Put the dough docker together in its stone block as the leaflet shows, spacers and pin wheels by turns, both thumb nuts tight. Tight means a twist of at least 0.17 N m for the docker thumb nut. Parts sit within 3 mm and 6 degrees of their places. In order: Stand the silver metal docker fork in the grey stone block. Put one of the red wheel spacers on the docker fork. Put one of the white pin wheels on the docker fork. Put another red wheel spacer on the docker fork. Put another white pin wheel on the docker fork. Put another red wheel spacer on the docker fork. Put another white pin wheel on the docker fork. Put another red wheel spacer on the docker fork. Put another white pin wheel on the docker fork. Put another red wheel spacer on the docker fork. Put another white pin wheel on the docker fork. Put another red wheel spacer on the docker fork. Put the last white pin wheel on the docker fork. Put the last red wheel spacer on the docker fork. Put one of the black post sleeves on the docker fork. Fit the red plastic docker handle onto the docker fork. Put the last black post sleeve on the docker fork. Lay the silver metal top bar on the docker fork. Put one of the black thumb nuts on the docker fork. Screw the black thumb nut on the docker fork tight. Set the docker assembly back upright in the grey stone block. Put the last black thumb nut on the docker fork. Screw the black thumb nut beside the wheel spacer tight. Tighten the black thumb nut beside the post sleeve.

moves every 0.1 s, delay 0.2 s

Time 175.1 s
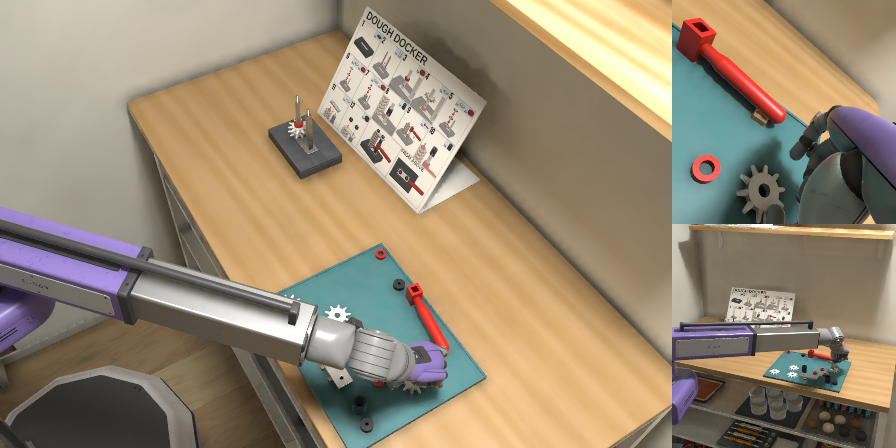C552 R534790381500600500590500544024t516518606i516579605m507536587r491531579l482532570e486736372

hold
hold
hold
hold
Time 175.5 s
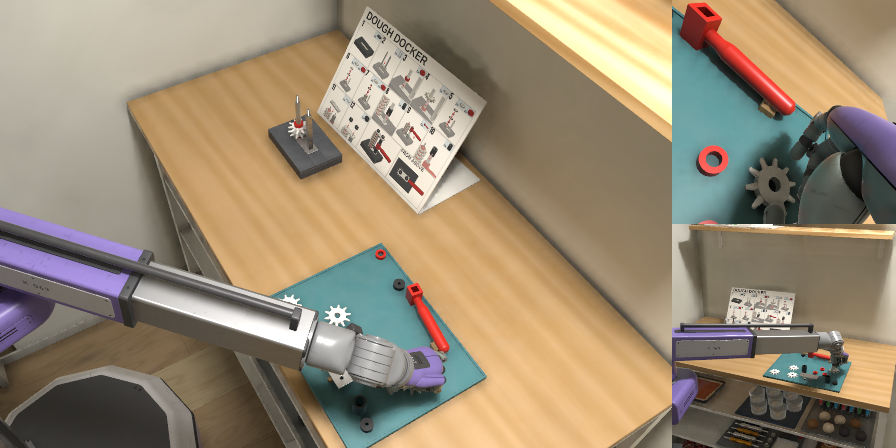C552 R533793381500600500590500544024t516518606i516579605m507536587r491531579l482532570e486740372

R499499501
R499499502
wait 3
R498501500
R496504499
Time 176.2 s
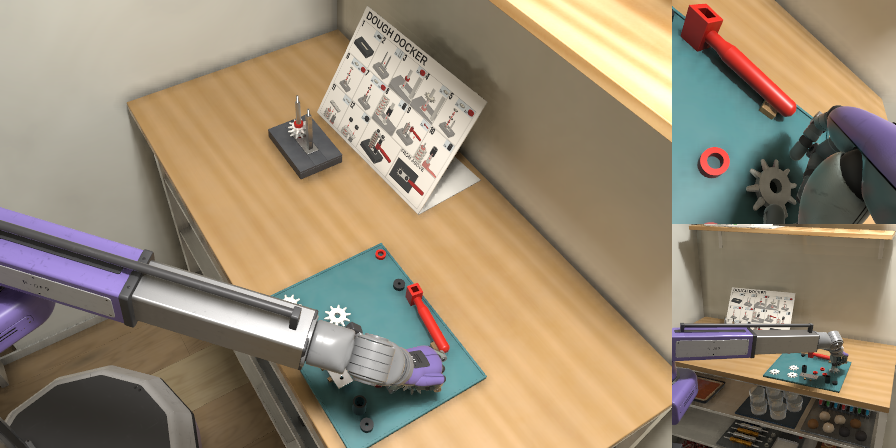C552 R533793381500600500590500544024t516518606i516579605m507536587r491531579l482532570e486739372

R496506499
R498506500
R499506501
R499506501
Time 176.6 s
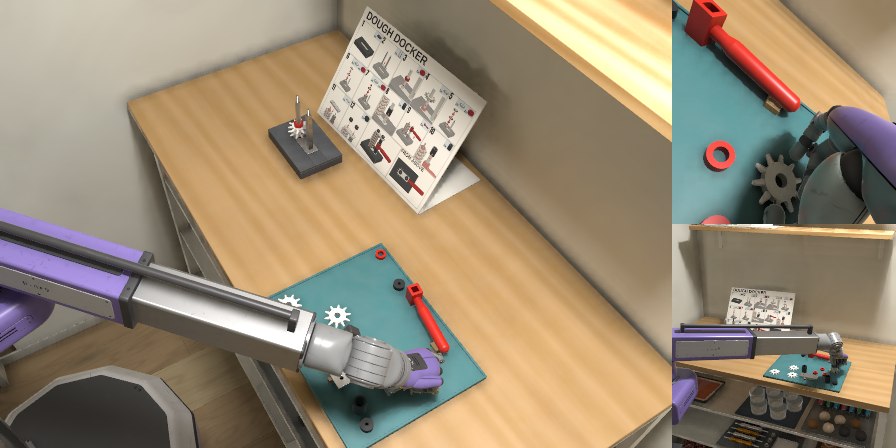C552 R532795381500600500590500544024t516518606i516579605m507536587r491531579l482532570e485741372

hold
hold
R500501500
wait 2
Rt500503499i500497500
Rt501504498i501495500
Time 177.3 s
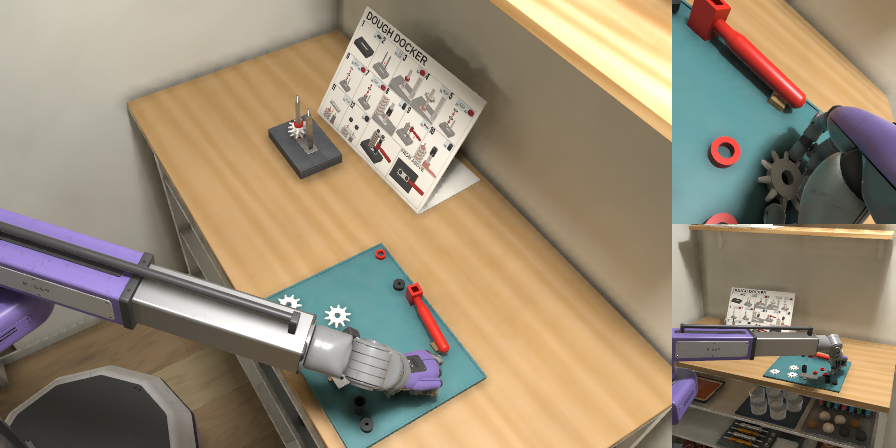C552 R532797381499600500590501544024t516518606i516579605m507536587r491531579l482532570e485743372

Rt501504498
Rt501504499i501495501
Rt500505499i500496500
Ri500495500
Ri500495500
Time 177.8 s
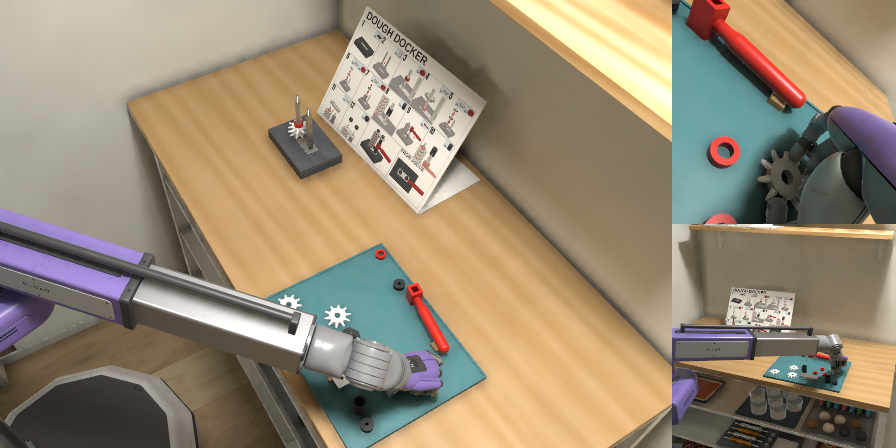C552 R533797381500600500590500544018t517522604i517575605m507536587r491531579l482532570e485743372

hold
Rt501504500i501495500
hold
Ri501495499
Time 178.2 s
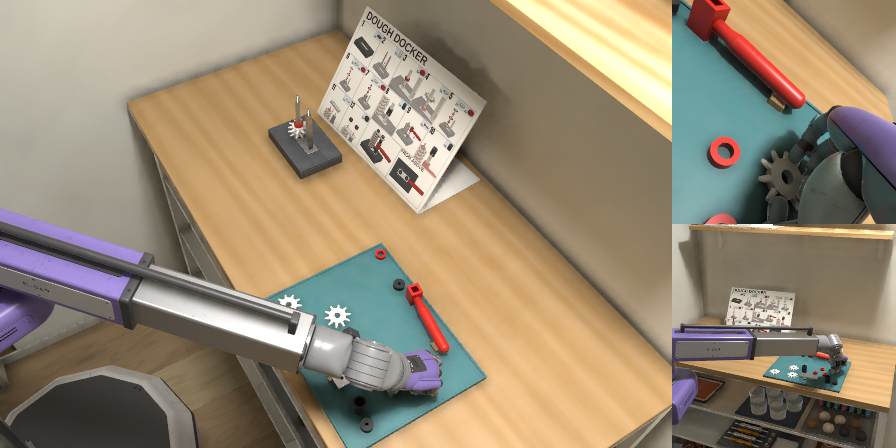C552 R533797381500600500590500544016t517524604i517574606m507536587r491531579l482532570e485743372

Ri500494499
hold
hold
Ri500499500
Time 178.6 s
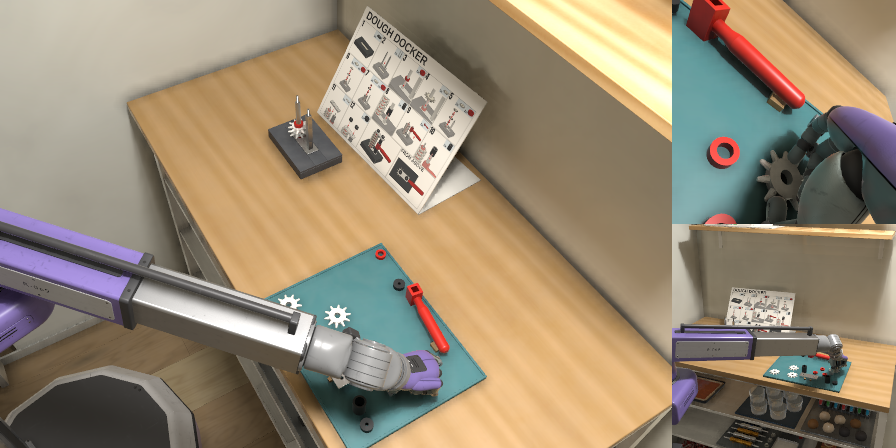C552 R533797381500600500590500544016t517524605i517573606m507536587r491531579l482532570e485743372

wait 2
Rt500502498i501497499m500500499r500500498
Ri501496499m500499496r500499496l501500497
Rm500498496l501499497
Rm500498496r500499496l501499496
Rm500499496r500499496l501500497
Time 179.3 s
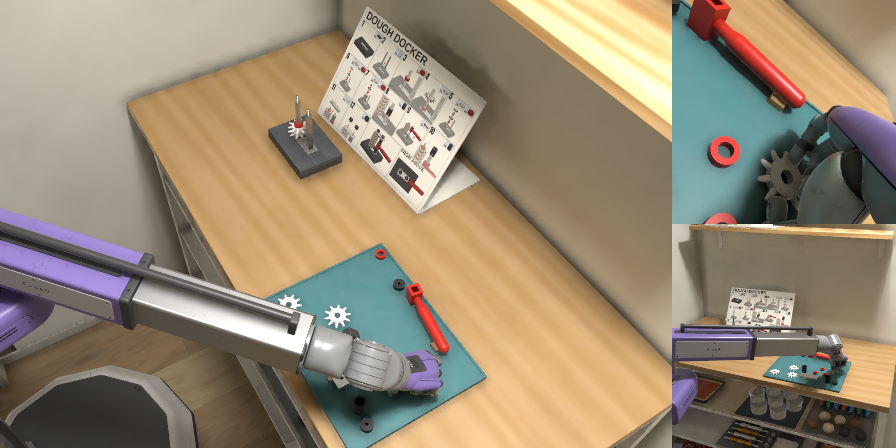C552 R533797381500600500590500544016t517523604i517573605m507536585r491531577l482532569e485743372

hold
Rm500499497r500499496
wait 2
R499497501
R499494501
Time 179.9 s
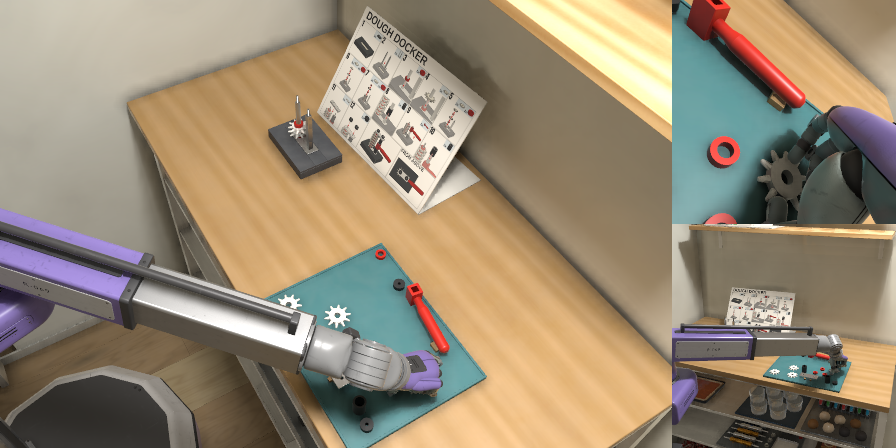C552 R533797381500600500590500544015t517523604i517573605m507533579r492529572l483532564e485743372

R500492500
R500491500
R499491500
R499491501
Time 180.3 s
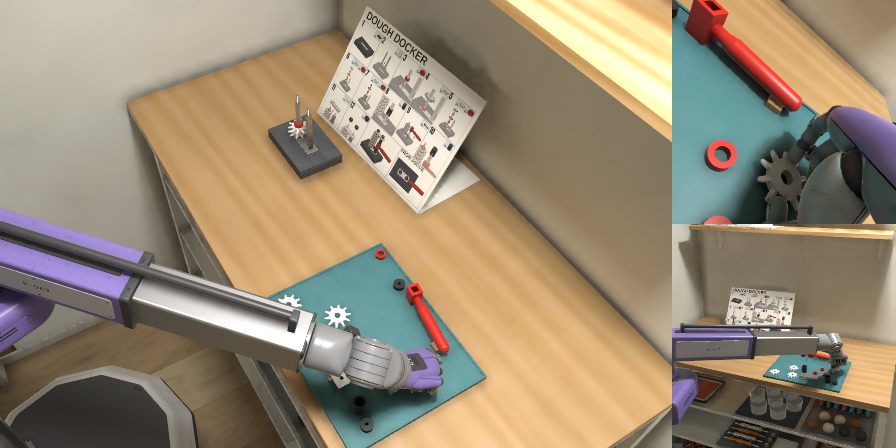C552 R533795381500600500590500544015t517523604i517573605m507533579r492529572l483532564e485741372

R499491501
R500492501
R500494500
hold
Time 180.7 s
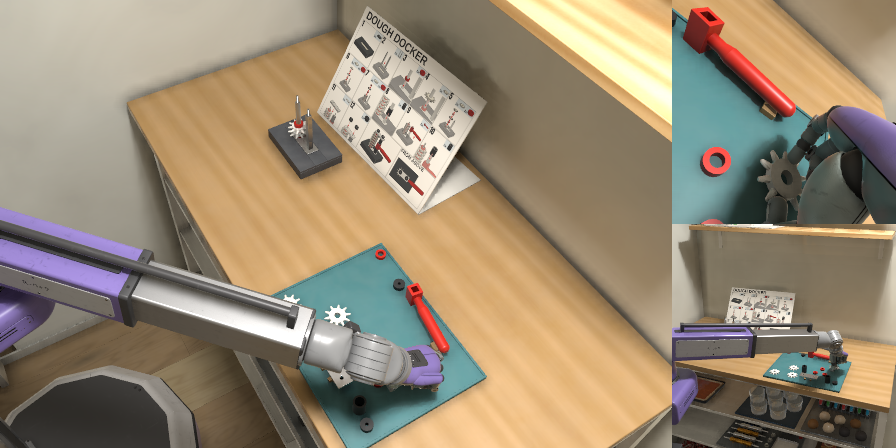C552 R533792381500600500590500544015t517523604i517573605m507533579r492529572l483532564e485739372

R499499500
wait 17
R498494503
R497489505
R496485508
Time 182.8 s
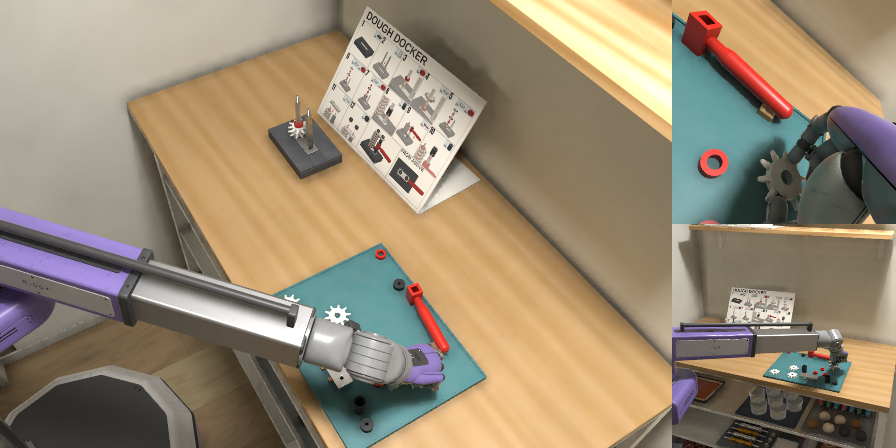C552 R533791381500600500590500544015t517523604i517573605m507533579r492529572l483532564e485738372

R496484510
R494485515
R492488520
R489492525
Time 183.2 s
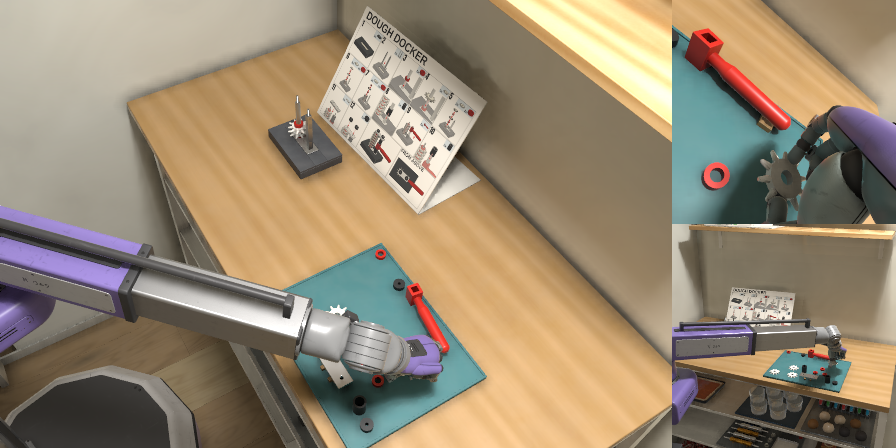C552 R532786384500600500590500544015t517523604i517573605m507533579r492529572l483532564e484733374

R487494530500499499500
R486495531
R485495531
R485495532500499500500
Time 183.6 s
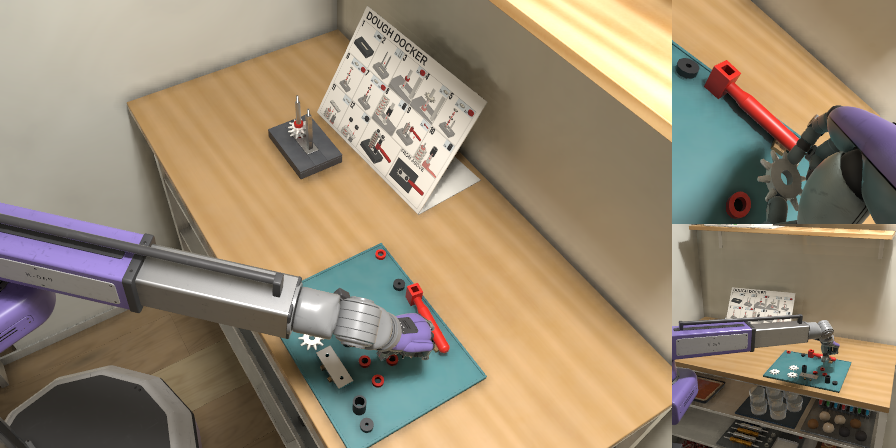C552 R528783394500600500590500544015t517523604i517573605m507533579r492529572l483532564e479730383

R485494534
R485494534
R485494534
R485494533500499499500
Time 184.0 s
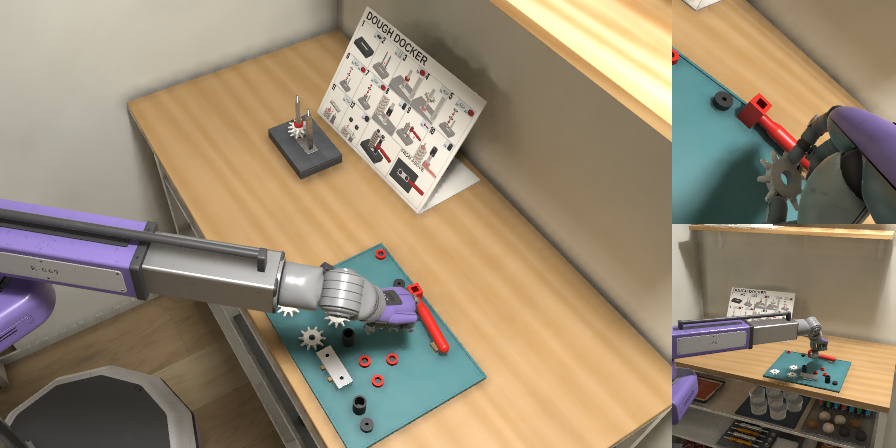C552 R522781406501600499589500545015t517523604i517573605m507533579r492529572l483532564e473729394

R485493533
R485493533
R486493533
R487494533500499500500
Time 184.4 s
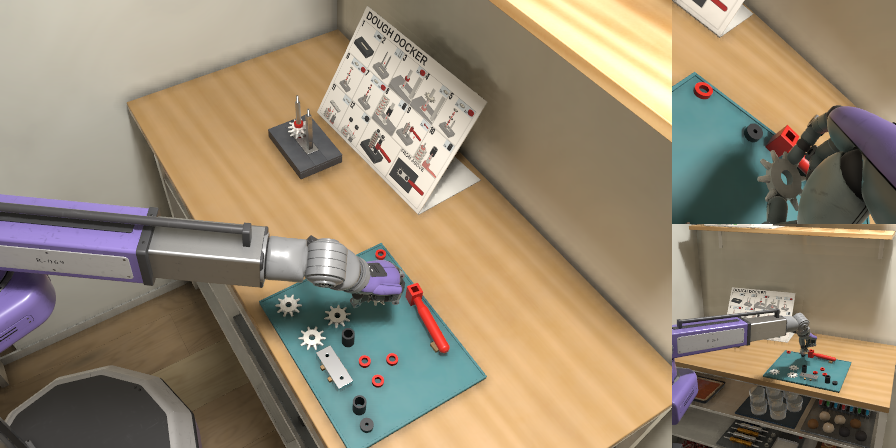C552 R515779420502600499589499546015t517523604i517573605m507533579r492529572l483532564e466727405

R487494533
R486495532
R485495533
R485495533500499499500
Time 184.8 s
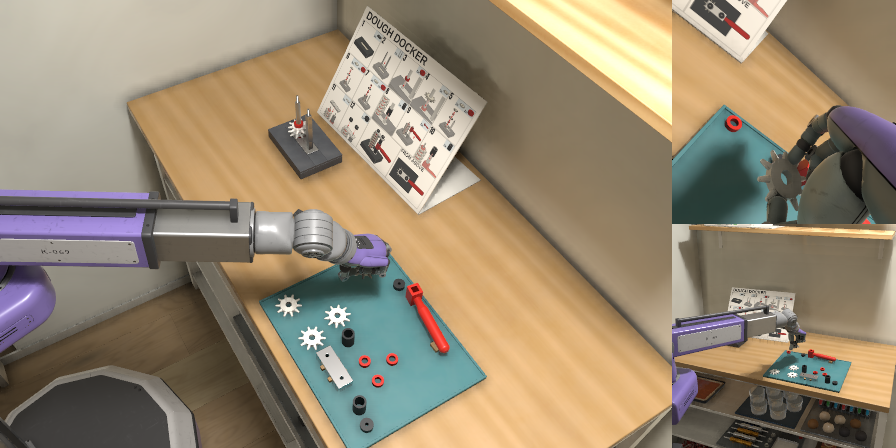C552 R510777433502600498588499547015t517523604i517573605m507533579r492529572l483532564e461725417

R485496533
R485496534
R486496533501499500500
R486495533
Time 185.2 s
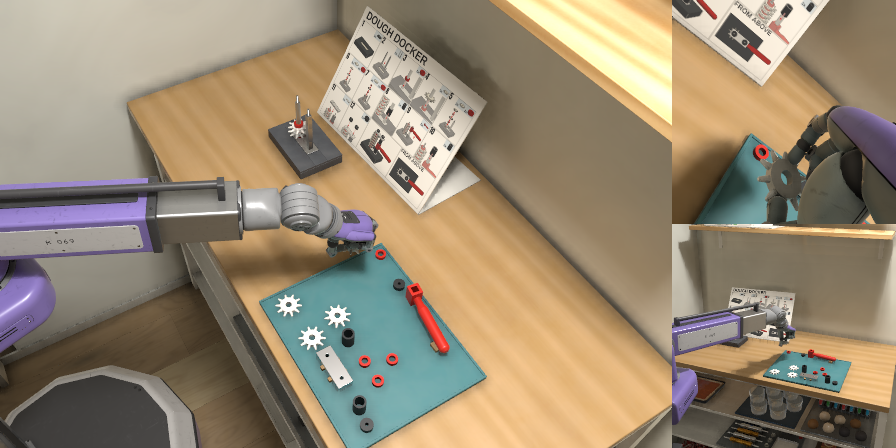C552 R504775447503600498588498548015t517523604i517573605m507533579r492529572l483532564e455724428

R486494531500499500500
R485494532
R484494533
R485495532500499499500
